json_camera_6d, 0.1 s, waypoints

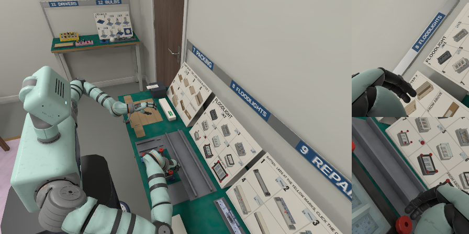R -27 278 979, -4 75 67, 86 -31 41, 37, tips 12 15 104, 18 64 105, 3 64 105. L -139 -37 1158, 68 31 66, -68 60 43, 37, tips 13 -14 105, 18 -63 105, 3 -64 105. Base. Camera 920, 4 -74 -67
{"right": {"position": [-0.027, 0.278, 0.979], "rotation": [-0.512, -0.589, 0.626, 0.858, -0.313, 0.408], "gripper": 0.037, "thumb": [0.012, 0.015, 0.104], "index": [0.018, 0.064, 0.105], "middle": [0.003, 0.064, 0.105]}, "left": {"position": [-0.139, -0.037, 1.158], "rotation": [0.262, 0.742, -0.617, -0.680, 0.596, 0.428], "gripper": 0.037, "thumb": [0.013, -0.014, 0.105], "index": [0.018, -0.063, 0.105], "middle": [0.003, -0.064, 0.105]}, "base": [0.000, 0.000, 0.000]}

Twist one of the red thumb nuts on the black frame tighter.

{"right": {"position": [-0.027, 0.277, 0.978], "rotation": [-0.514, -0.587, 0.625, 0.857, -0.314, 0.410], "gripper": 0.036, "thumb": [0.012, 0.015, 0.104], "index": [0.018, 0.064, 0.105], "middle": [0.003, 0.064, 0.105]}, "left": {"position": [-0.139, -0.037, 1.158], "rotation": [0.251, 0.749, -0.613, -0.684, 0.585, 0.435], "gripper": 0.037, "thumb": [0.013, -0.014, 0.105], "index": [0.018, -0.063, 0.105], "middle": [0.004, -0.065, 0.105]}, "base": [0.001, -0.001, 0.000]}
